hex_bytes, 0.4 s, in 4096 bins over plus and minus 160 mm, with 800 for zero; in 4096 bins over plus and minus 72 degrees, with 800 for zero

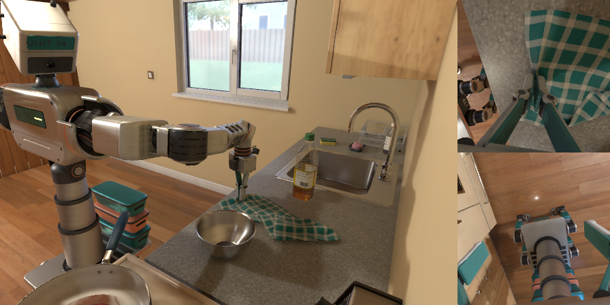R -844 356 710, 0 100 0, -84 0 54, 144. L 57 554 987, 0 100 0, 60 0 -80, 2. Camera 1499, 0 35 94, 100 -1 0

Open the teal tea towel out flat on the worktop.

8008008008008008000018029A2557800800800FDE
